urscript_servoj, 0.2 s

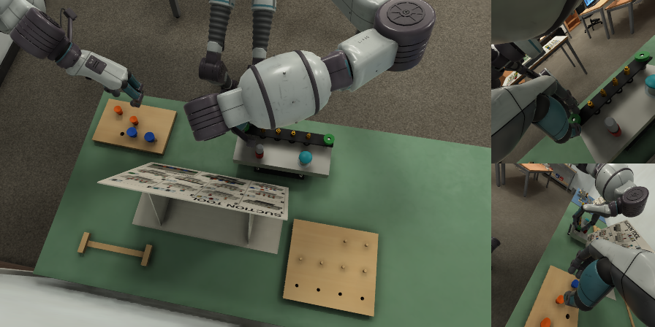R joints 140 66 -95 119 117 -62 -31, 611 -183 956, 0 0 -100, 17 99 0, 40, tips 22 28 153, 34 89 154, 9 88 155. L joints -40 142 78 100 129 -109 -129, 626 155 921, -1 -1 -100, 97 -23 0, 18, tips 22 -37 153, 34 -76 155, 9 -75 154. Torso joints 282. Base. Camera 1054 271 1772, -35 -10 -93, -19 98 -3
servoj([2.4404, 1.1485, -1.6519, 2.0784, 2.0421, -1.0746, -0.5407]) # right
rq_move(169) # right
set_thumb([0.022, 0.028, 0.153]) # right
set_index([0.034, 0.089, 0.154]) # right
set_middle([0.009, 0.088, 0.155]) # right
servoj([-0.6986, 2.4850, 1.3603, 1.7473, 2.2442, -1.9074, -2.2553]) # left
rq_move(216) # left
set_thumb([0.022, -0.037, 0.153]) # left
set_index([0.034, -0.076, 0.155]) # left
set_middle([0.009, -0.075, 0.154]) # left
set_torso([0.282])
set_base([0.000, 0.000, 0.0000])

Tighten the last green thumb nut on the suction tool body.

servoj([2.4407, 1.1491, -1.6517, 2.0793, 2.0420, -1.0744, -0.5402]) # right
set_index([0.033, 0.089, 0.154]) # right
servoj([-0.6952, 2.4852, 1.3589, 1.7508, 2.2402, -1.9070, -2.2491]) # left
rq_move(212) # left
set_thumb([0.022, -0.036, 0.153]) # left
set_index([0.034, -0.077, 0.155]) # left
set_middle([0.009, -0.076, 0.154]) # left
set_base([0.000, 0.000, -0.0001])
